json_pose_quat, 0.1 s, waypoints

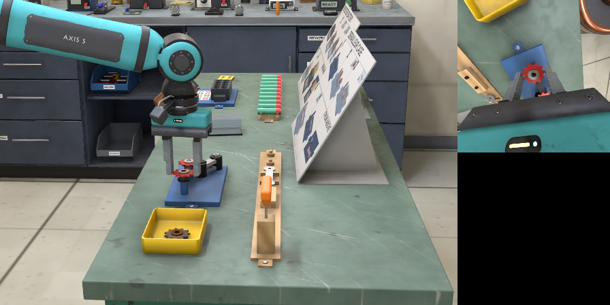R 607 127 67, 0 0 -100, -99 15 0, 45. Camera 786 -1182 556, -6 94 -33, 100 6 -1
{"arm": {"position": [0.607, 0.127, 0.067], "rotation": [0.000, -0.652, 0.758, -0.001], "gripper": 0.045}}

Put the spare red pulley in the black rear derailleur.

{"arm": {"position": [0.606, 0.127, 0.063], "rotation": [-0.001, -0.652, 0.758, -0.001], "gripper": 0.035}}
